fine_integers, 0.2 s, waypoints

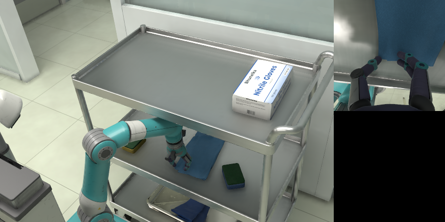R 394 -139 526, 11 -1 -99, 25 -97 3, 31, tips 0 -23 122, 10 22 123, -10 23 123. Camera -414 -735 1604, 62 48 -63, 55 -83 -10
39404,-13904,52639,30932,3952,1619,3121,0,-2322,12193,967,2221,12304,-967,2256,12299

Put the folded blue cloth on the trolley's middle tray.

39492,-14148,51830,30898,4508,462,3674,0,-2581,12194,967,2507,12335,-967,2546,12330
